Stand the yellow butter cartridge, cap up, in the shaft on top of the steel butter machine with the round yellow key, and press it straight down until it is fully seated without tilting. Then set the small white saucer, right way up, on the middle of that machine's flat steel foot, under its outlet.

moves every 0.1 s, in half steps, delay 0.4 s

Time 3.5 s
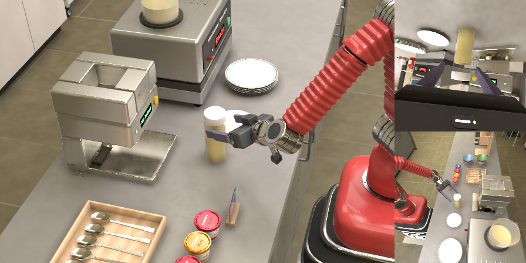C539 R500781606444542571421500438095

R485508515
R493502506
R499500502500500500497
hold
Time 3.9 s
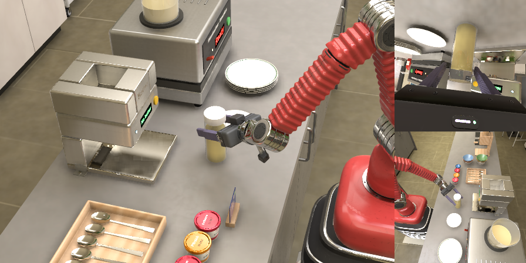C539 R492787614444542571421500438087

R502498499500500500460
R502498499500500500460
R500498500500500500460
R500498500500500500460
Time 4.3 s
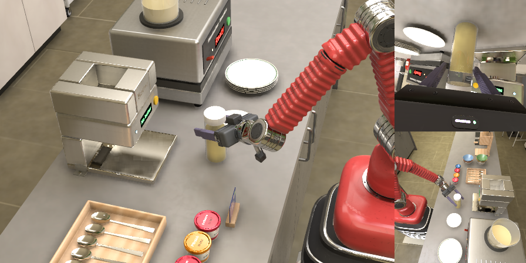C539 R491788615444542571421500438087

R500498500500500500490
R500498500500500500490
R500498500500500500490
hold
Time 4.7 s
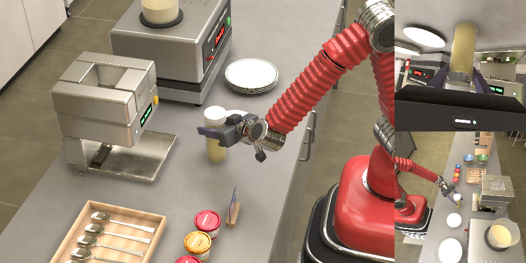C539 R491788615444542571421500438065

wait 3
R500490500
R500478500
R496458501
R492442500500498500500
R483420499500496500500
R474404495501494502500
R463394494501492502500
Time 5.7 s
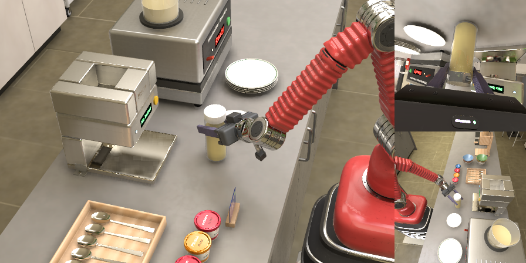C539 R491785615444543571421500438065

R453390495500490500500
R447386497500488500500
R445384497501486502500
R444382495501486502500
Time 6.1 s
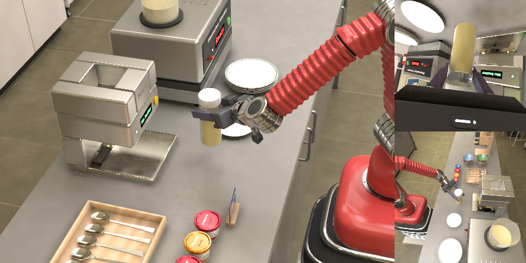C539 R487768615442543569423500436065

R444382495501488502500
R444382495501488502500
R443384496501486502500
R441392496501486502500
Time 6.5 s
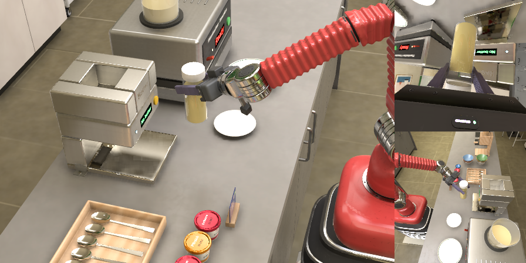C539 R475745614436543564429500429065

R437402499501486504500
R432422501501488504500
R424442505501488502500
R415466510502488501500
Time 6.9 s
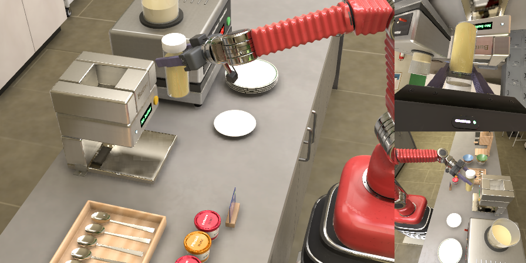C539 R463721614431544557436500423065

R410482514501488502500
R404494515501488502500
R404496515501488502500
R405498517501488502500
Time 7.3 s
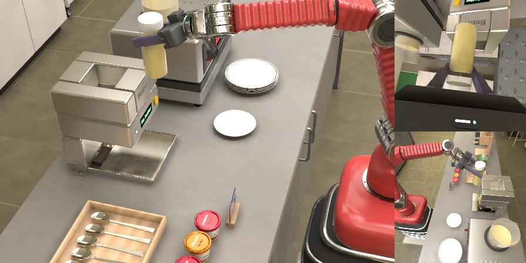C539 R448706614426543551444500417065

R409498518501488502500
R421498516501490502500
R438498510501492502500
R458498506501494502500
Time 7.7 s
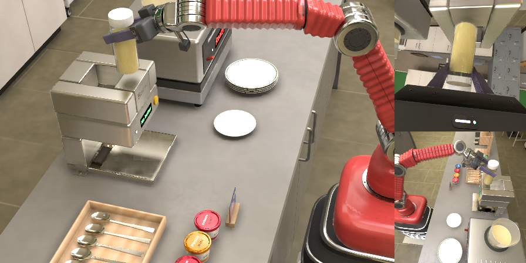C539 R427706618421543544451500413065

R474498503
R490496501501498502500
hold
hold
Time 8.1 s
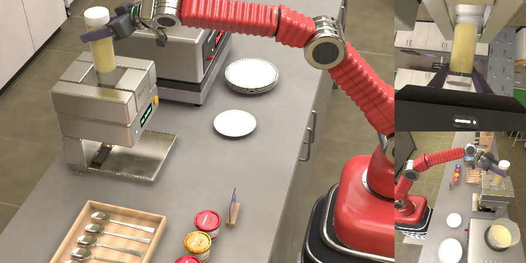C539 R411706621419543539457500410065

R502496499
hold
R506502498
R507510496
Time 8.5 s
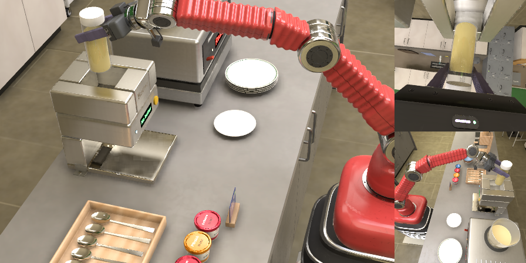C539 R409707621418542538458500409065

R509526495
R511544495
R509560495
R505568496
R503568497
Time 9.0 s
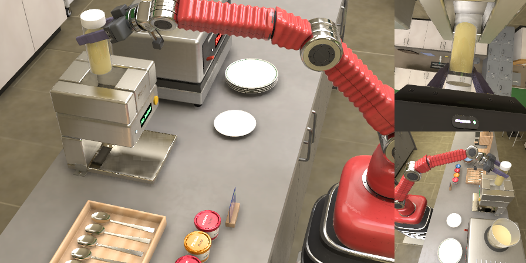C539 R409709621418542538458500409065

R504560499
R504544499499500498500
R504530499
R504518499
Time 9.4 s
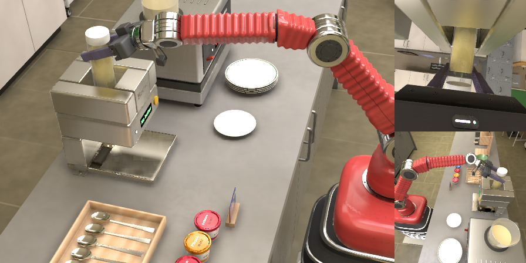C539 R410723621418542538458500409065

R502512499
R502510499
R502514499
hold
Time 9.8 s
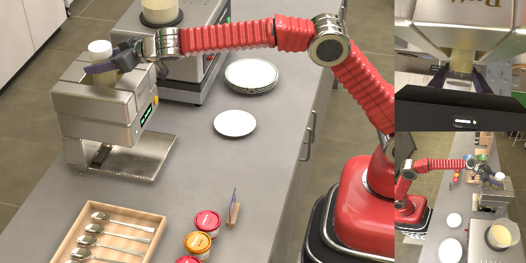C539 R411733620418543538458500409065

hold
R500506500
R501500502499500498523
hold
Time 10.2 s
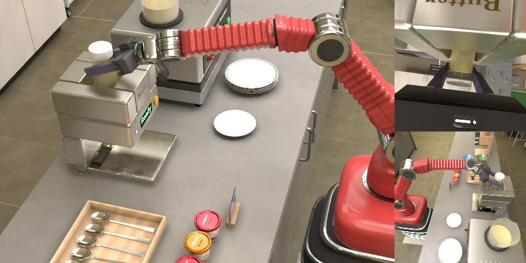C539 R411733620417542538458500409065

R502498501
R502498499
hold
hold
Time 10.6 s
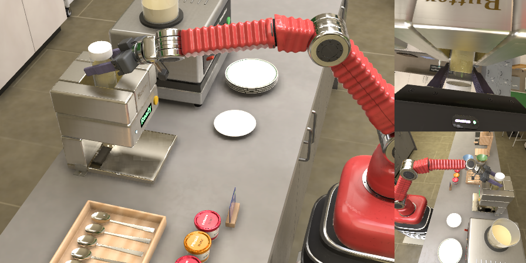C539 R411733620418543538459500409065

hold
R509494495
R521492492
R535486484
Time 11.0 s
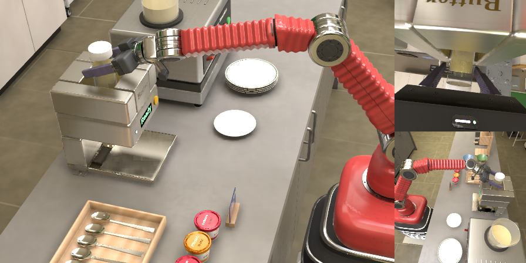C539 R411733620418543538458500409088

R550484477
R572482467499502498500
R587486462501504496497
R600492457504508491500
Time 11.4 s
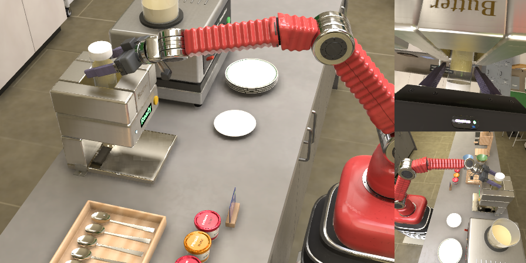C539 R414732619418543538458500409088

R606502457506510486500
R610514462509512481500
R609528475514512477487
R605546490519510472500
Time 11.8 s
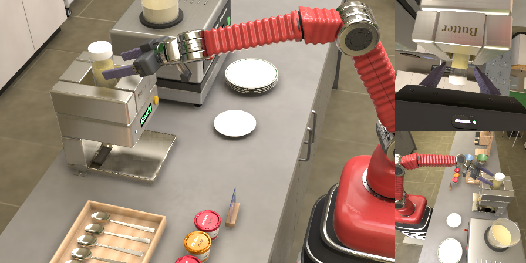C539 R429729612419543539457501410088

R601562504522508467486
R595578518525504464500
R590586530526502461490
R588592537528500459500
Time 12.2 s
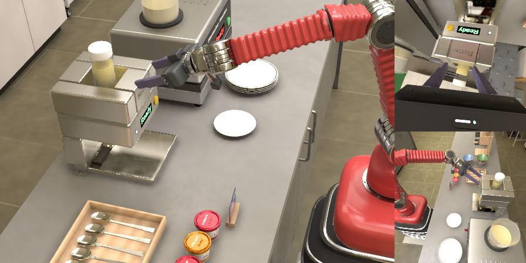C539 R452733604429550550451515414073

R588594537527500457491
R588594537528500459500
R588590537528498459490
R589588535528496461500
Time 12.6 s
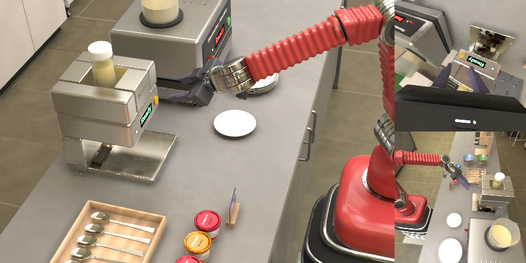C539 R472750609444556561457543421054

R589588535528496461490
R589586535529494463500
R585584534529494463494
R575578530526494467500
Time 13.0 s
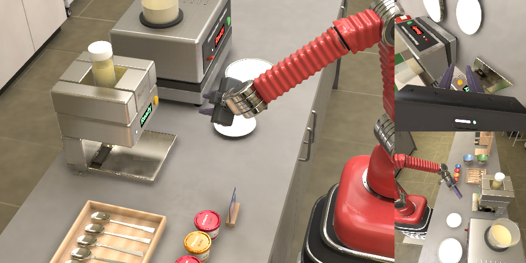C539 R491770617460557572475569432035

R562572526519494474500
R545560520513496480497
R532548516509498487500
R517532510504498493500
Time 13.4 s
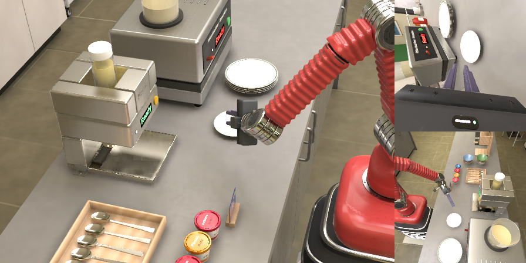C539 R509789623471550581500585448021

R506518505501500498500
hold
R500500500
hold
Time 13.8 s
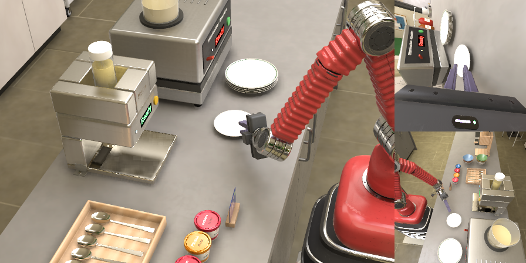C539 R518802628474546585513589456018

hold
R500500500
R499504498
R498508499
R498510499
R499510498
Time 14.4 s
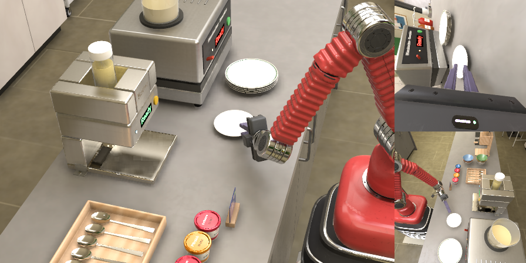C539 R518803628474546585513589456018

R499508498
R498508499
R498508499
R499508498
